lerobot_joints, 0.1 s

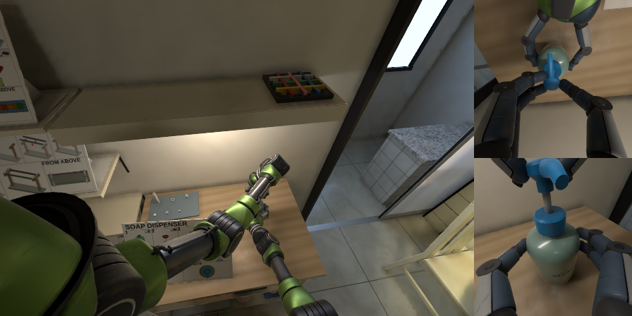R joints -34 19 42 132 -22 -37, 641 129 90, 94 16 -30, 17 -99 0, 69, tips 0 -44 145, 12 42 146, -12 43 146. L joints -15 35 59 -36 -110 -66, 647 133 181, 5 -1 -100, -27 96 -3, 16, tips 0 17 144, 12 -17 145, -12 -16 146. Torso joints 761. Base. Camera 111 30 970, 66 26 -71, 36 -93 0
{"right_j1.pos": -34.1, "right_j2.pos": 18.7, "right_j3.pos": 41.8, "right_j4.pos": 131.8, "right_j5.pos": -22.3, "right_j6.pos": -36.8, "right_grip.pos": 55, "right_thumb_x.pos": 0.0, "right_thumb_y.pos": -43.8, "right_thumb_z.pos": 145.0, "right_index_x.pos": 11.5, "right_index_y.pos": 41.8, "right_index_z.pos": 145.8, "right_middle_x.pos": -11.5, "right_middle_y.pos": 43.2, "right_middle_z.pos": 145.6, "left_j1.pos": -15.0, "left_j2.pos": 35.3, "left_j3.pos": 58.9, "left_j4.pos": -36.2, "left_j5.pos": -110.0, "left_j6.pos": -66.3, "left_grip.pos": 13, "left_thumb_x.pos": 0.0, "left_thumb_y.pos": 17.0, "left_thumb_z.pos": 143.8, "left_index_x.pos": 11.5, "left_index_y.pos": -16.8, "left_index_z.pos": 145.4, "left_middle_x.pos": -11.5, "left_middle_y.pos": -15.7, "left_middle_z.pos": 145.6, "t1.pos": 761.3, "forward.pos": 0.0, "left.pos": 0.0, "turn_left.pos": 0.0}

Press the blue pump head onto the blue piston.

{"right_j1.pos": -34.1, "right_j2.pos": 18.6, "right_j3.pos": 42.0, "right_j4.pos": 131.2, "right_j5.pos": -22.2, "right_j6.pos": -35.7, "right_grip.pos": 44, "right_thumb_x.pos": 0.0, "right_thumb_y.pos": -40.4, "right_thumb_z.pos": 145.0, "right_index_x.pos": 11.5, "right_index_y.pos": 39.3, "right_index_z.pos": 145.8, "right_middle_x.pos": -11.5, "right_middle_y.pos": 40.7, "right_middle_z.pos": 145.6, "left_j1.pos": -15.0, "left_j2.pos": 35.4, "left_j3.pos": 58.8, "left_j4.pos": -36.2, "left_j5.pos": -110.0, "left_j6.pos": -66.3, "left_grip.pos": 16, "left_thumb_x.pos": 0.0, "left_thumb_y.pos": 19.5, "left_thumb_z.pos": 143.8, "left_index_x.pos": 11.5, "left_index_y.pos": -19.3, "left_index_z.pos": 145.4, "left_middle_x.pos": -11.5, "left_middle_y.pos": -18.3, "left_middle_z.pos": 145.6, "t1.pos": 761.1, "forward.pos": 0.0, "left.pos": 0.0, "turn_left.pos": 0.0}
